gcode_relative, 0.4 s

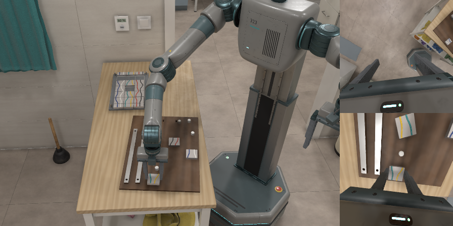R 720 -105 42, 0 0 -100, -64 77 0, 54. L 539 489 476, 0 0 -100, 0 -100 0, 128. Base. Camera 1397 626 1262, -56 -52 -65, -68 73 0

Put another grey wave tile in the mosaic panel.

T1 G91 G1 X-41.0 Y-60.0 Z24.4 A-0.2 B-0.1 C0.5 S46.3
T2 G91 G1 X0.2 Y0.4 Z-0.2
